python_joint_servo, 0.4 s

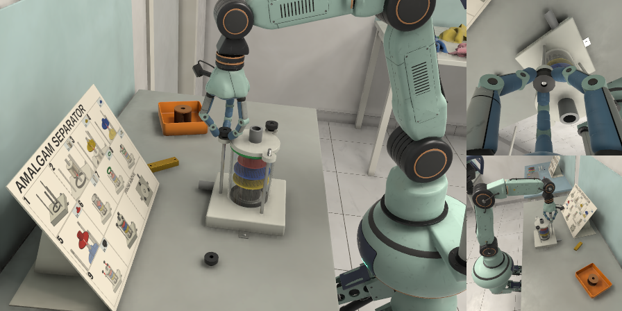R joints -6 4 88 -1 76 168, 442 43 206, 0 0 -100, -95 -31 0, 24, tips 0 -20 146, 17 9 147, -19 9 146. Torso joints 155. Base. Camera 487 968 685, -6 -86 -51, -100 3 7
arm.servo_j([-0.101, 0.073, 1.538, -0.018, 1.333, 2.929])
arm.gripper.move(0.024)
arm.move_thumb(0.000, -0.020, 0.146)
arm.move_index(0.017, 0.009, 0.147)
arm.move_middle(-0.019, 0.009, 0.146)
torso.move(0.155)
base.move(0.000, 0.000, 0.000)

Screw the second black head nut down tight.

arm.servo_j([-0.111, 0.068, 1.460, -0.021, 1.417, 2.891])
arm.gripper.move(0.040)
arm.move_thumb(0.000, -0.026, 0.147)
arm.move_index(0.022, 0.012, 0.147)
arm.move_middle(-0.024, 0.013, 0.146)
